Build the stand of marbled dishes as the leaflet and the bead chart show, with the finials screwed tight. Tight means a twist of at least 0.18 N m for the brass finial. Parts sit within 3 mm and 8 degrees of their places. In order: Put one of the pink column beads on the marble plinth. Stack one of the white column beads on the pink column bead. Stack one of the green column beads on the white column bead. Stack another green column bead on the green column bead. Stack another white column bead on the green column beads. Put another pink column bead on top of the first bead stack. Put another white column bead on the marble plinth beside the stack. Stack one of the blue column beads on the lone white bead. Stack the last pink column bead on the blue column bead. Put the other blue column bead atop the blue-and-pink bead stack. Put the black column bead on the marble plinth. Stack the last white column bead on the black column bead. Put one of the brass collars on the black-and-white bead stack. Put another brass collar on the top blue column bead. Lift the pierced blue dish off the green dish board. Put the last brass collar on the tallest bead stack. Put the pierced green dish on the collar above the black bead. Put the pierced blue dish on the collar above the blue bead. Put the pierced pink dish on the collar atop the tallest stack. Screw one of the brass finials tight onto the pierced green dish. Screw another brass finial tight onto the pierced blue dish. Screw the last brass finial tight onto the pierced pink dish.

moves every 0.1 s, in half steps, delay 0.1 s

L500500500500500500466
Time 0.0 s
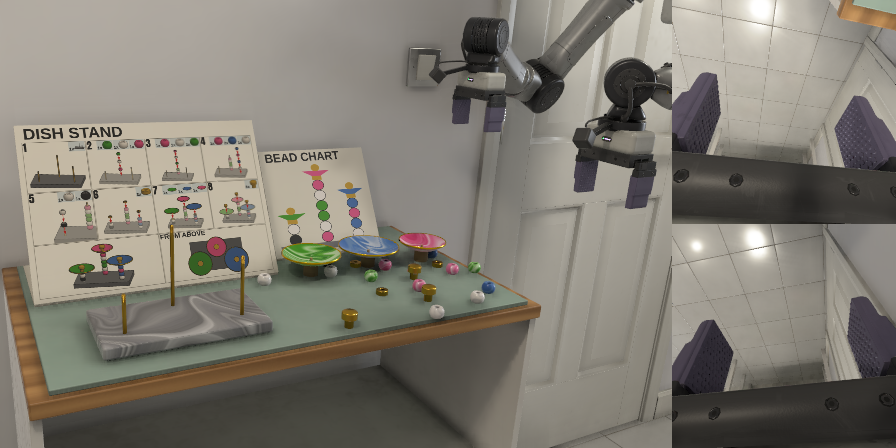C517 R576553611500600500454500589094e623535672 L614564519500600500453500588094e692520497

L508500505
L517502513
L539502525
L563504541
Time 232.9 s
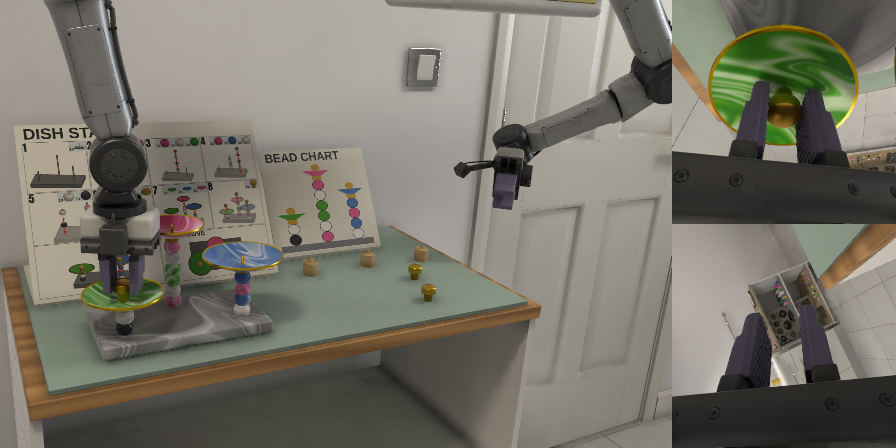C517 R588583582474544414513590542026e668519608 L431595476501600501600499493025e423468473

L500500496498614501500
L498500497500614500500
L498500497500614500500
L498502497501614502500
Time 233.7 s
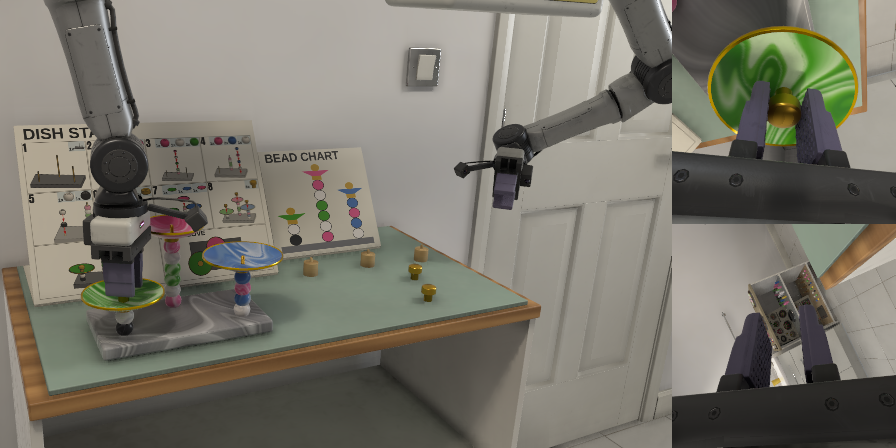C517 R588583582474544414513590542026e668519608 L432595476501600500487500401025e423468474

L496500498501614502500
L496500498501614502500
L496500498500614500500
L496500498500614500500
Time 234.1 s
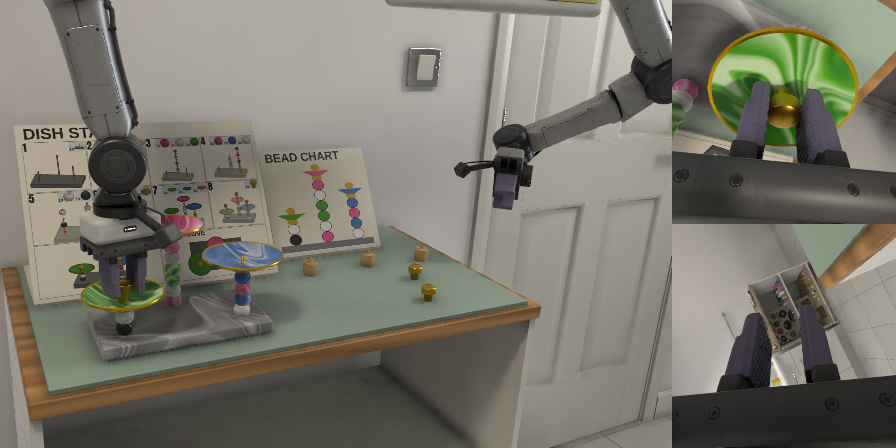C517 R588583582474544414513590542026e668519608 L432595475500600500419500442025e422468474

L496500498500614500500
L497500499500614500500
L497500499500616500500e495502508
L497500499501616502500
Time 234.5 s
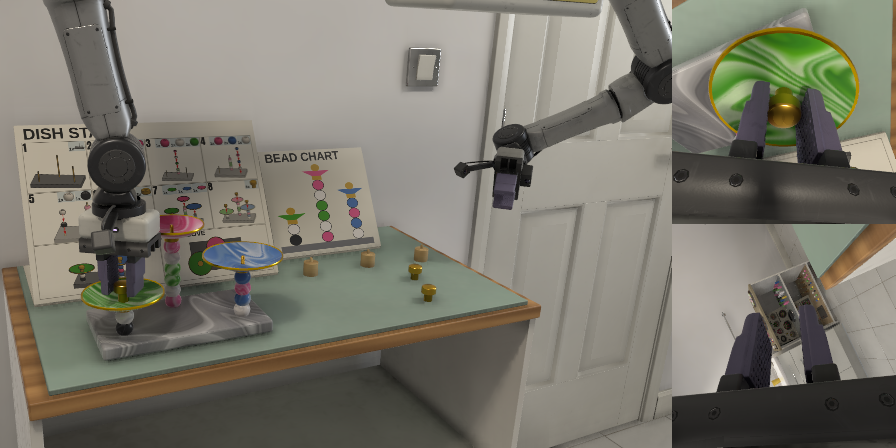C517 R588583582474544414513590542026e668519608 L432595475500600500402500519025e422468474

L497500499501614502515
L497500499500578500508
L497500499498532501500
hold
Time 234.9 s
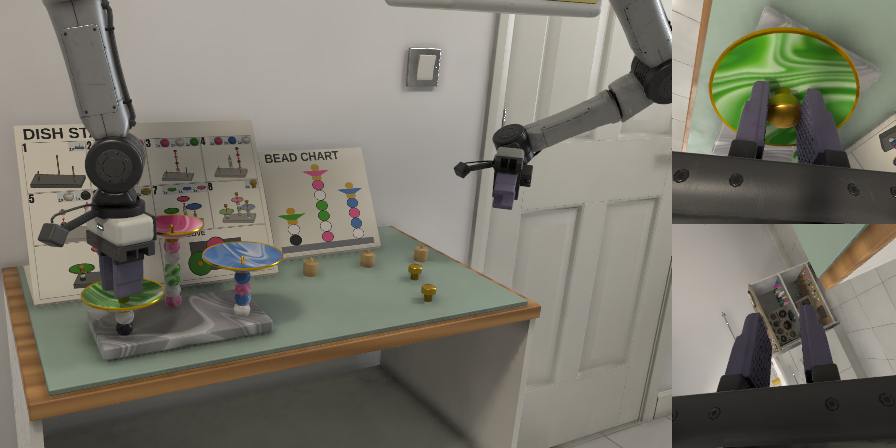C517 R588583582474544414513590542026e668519608 L431595475500600500433500574030e422468475

L501500502500502500500
hold
hold
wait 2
L502500499500456500500
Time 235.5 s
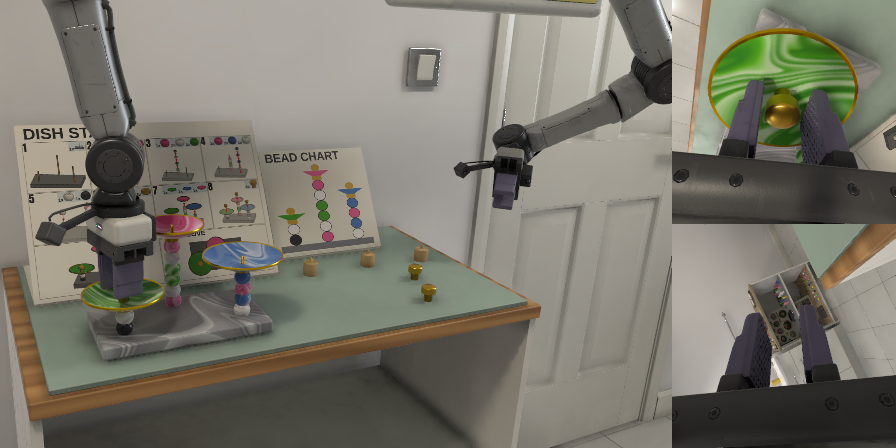C517 R588583582474544414513590542026e668519608 L431595475500600500434500575033e422468475

L502500499500414500500
L500500500500394500500
L499500503500392500500
L500500500500392500500
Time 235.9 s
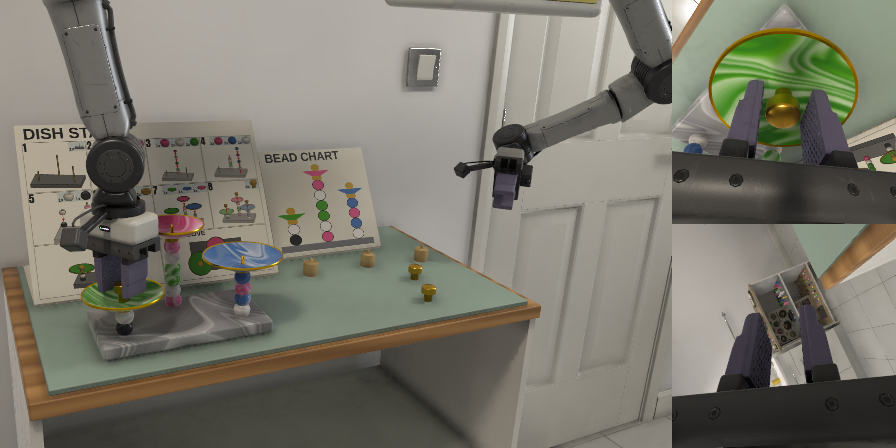C517 R588583582474544414513590541026e668519608 L432595475500600500406500535033e422468475

L502500499500392500500
L500500500498394501500
L500498500498392501500
L500500500500392500500
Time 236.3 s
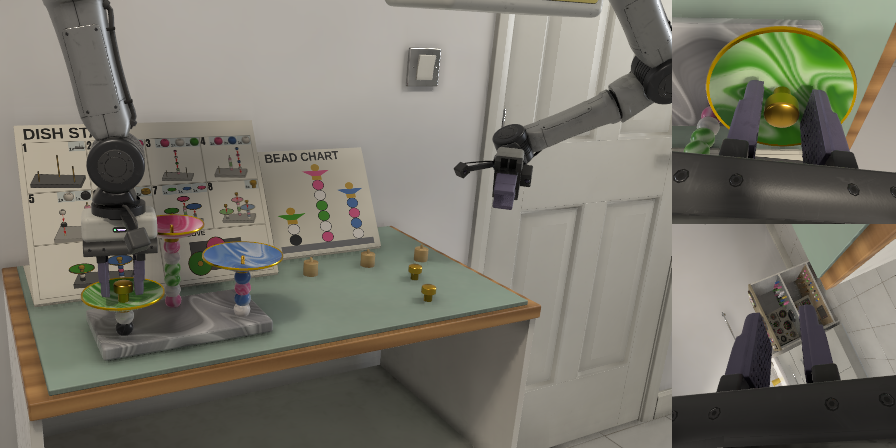C517 R588583582474544414513590541026e668519608 L432595475500600499409500460033e422468475

L500500500500392500500
L500500500500394500500
L500500500500394500500
L500500500500392500500
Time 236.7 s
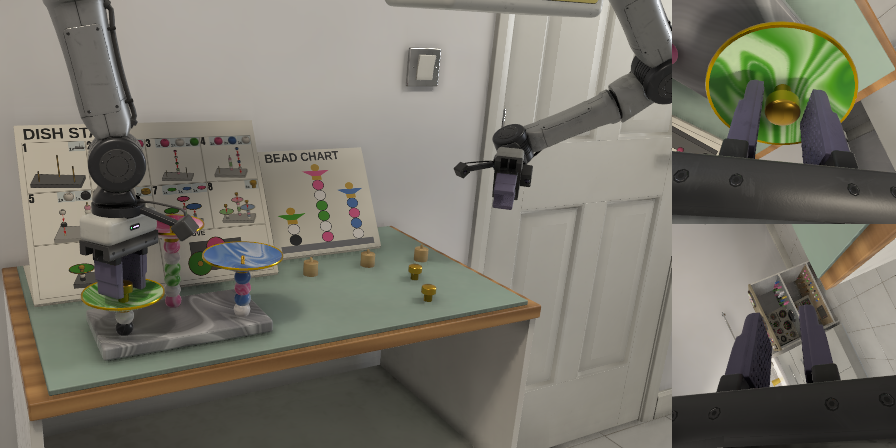C517 R588583582474544414513590542026e668519608 L432595476501600499463500407033e422468474

L501502502500392500500
L500500500500392500500
L500500500498392501500
L500498500498392501500
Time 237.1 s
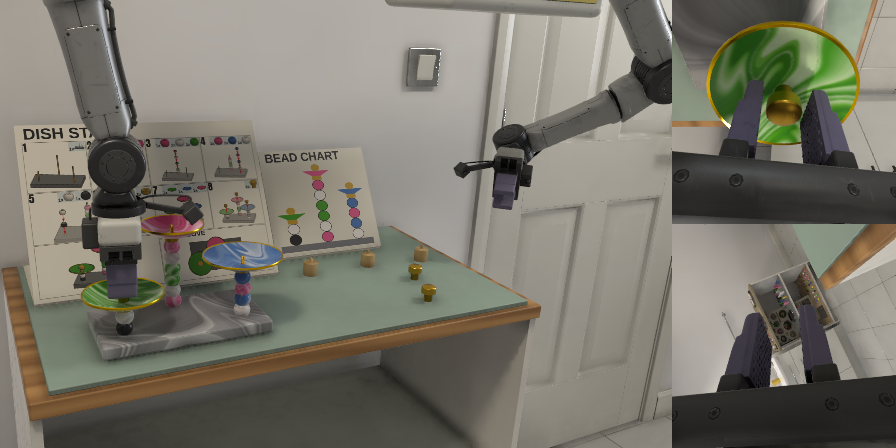C517 R588583582474544414513590541026e668519608 L431595476501600500538500408033e422468474

L502500499500394500500
L500500500500392500500
L500500500500392500500
L501498502500392500500
